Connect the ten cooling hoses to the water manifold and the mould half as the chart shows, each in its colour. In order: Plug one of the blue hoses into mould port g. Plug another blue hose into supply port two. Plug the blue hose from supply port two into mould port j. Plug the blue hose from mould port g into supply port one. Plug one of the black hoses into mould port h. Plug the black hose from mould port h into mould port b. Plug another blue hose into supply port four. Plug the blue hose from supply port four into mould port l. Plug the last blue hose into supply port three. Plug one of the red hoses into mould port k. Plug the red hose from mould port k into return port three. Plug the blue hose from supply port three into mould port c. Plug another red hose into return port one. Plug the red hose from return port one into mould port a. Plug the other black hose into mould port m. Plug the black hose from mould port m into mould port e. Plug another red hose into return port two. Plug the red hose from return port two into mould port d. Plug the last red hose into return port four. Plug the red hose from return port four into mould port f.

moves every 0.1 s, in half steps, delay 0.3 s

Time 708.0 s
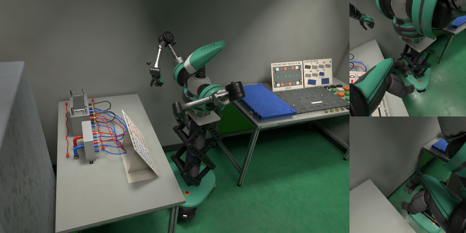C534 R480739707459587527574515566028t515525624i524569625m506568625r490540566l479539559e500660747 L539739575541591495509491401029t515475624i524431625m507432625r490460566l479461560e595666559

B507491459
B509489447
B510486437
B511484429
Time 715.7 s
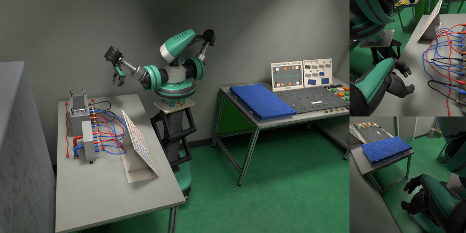C534 R545739794520587545577514438028t515525624i524569625m506568625r490540566l479539559e587661781 L403751721468592476418486555029t515475624i524431625m507432625r490460566l479461560e410671675

L462512509504540503500
L462512509504542503500
L464512509504542501500
L464512509502540500500
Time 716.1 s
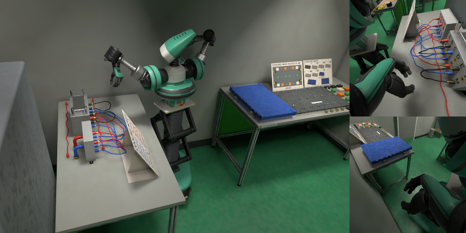C534 R545739794520587545577514438028t515525624i524569625m506568625r490540566l479539559e587661781 L395753723462592487437484576029t515475624i524431625m507432625r490460566l479461560e410672677

L462512509502540502500
L462512511504540503500
L462512511504540501500
L462512509502540500500
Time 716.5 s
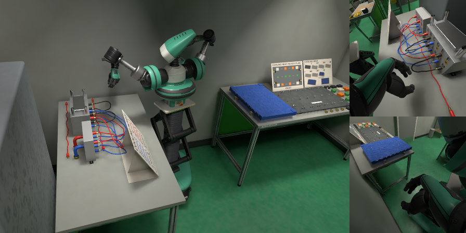C534 R545739794520587545577514438028t515525624i524569625m506568625r490540566l479539559e587661781 L387756726460592501462483591029t515475624i524431625m507432625r490460566l479461560e409673677

L460512509502542500500
L460512509504542501500
L460510509504540501500
L462512509502540500500
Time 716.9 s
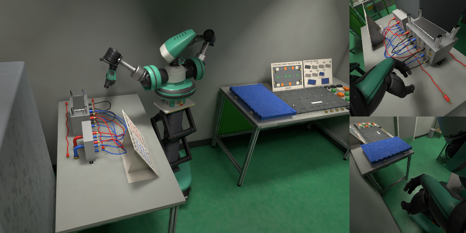C534 R545739794520587545577514438028t515525624i524569625m506568625r490540566l479539559e587661781 L379759729463592514490481598029t515475624i524431625m507432625r490460566l479461560e408674675

L462512509502540500500
L460512509502540498500
L460512511504540499500
L460512511504540499500
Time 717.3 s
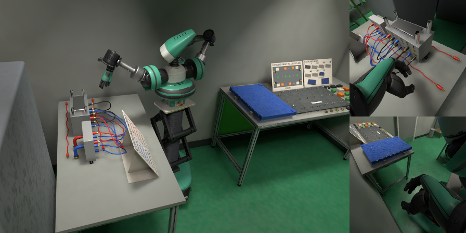C534 R545739794520587545577514438028t515525624i524569625m506568625r490540566l479539559e587661781 L370762732470592527521479595029t515475624i524431625m507432625r490460566l479461560e407676671

L460512509502540500500e492524473
L458512511502540500500
L458518511502540498500
L458522511502540498500
